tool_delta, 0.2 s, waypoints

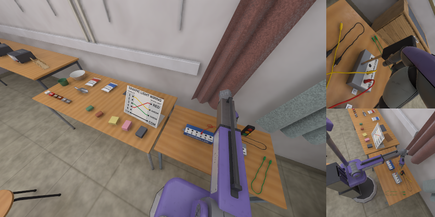R 513 711 489, -13 97 -20, 82 -1 -58, 71, tips 14 -17 120, 16 101 119, 6 36 86, -8 31 78, -18 32 70. Base. Head 23 49. Camera 926, 0 75 66, 100 0 0

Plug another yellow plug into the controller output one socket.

R500500500t500500500i500500499m500500499r500500500l501500500 B500500500 E500500
